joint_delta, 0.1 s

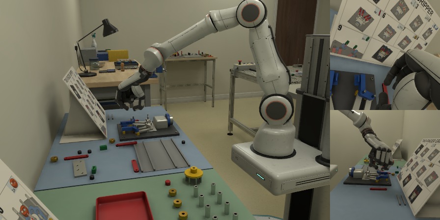R joints 39 12 106 -18 29 -3, 545 -401 899, -7 -11 -99, 80 -60 1, 8, tips 25 45 155, 25 88 157, 9 62 105, -14 57 93, -31 55 84. Torso joints 387. Base. Camera 765 870 1264, -28 -92 -28, -96 29 -2

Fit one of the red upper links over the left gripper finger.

R501536462382545727500t500499500i500500500m500500500r500500501l501500500 B500500500
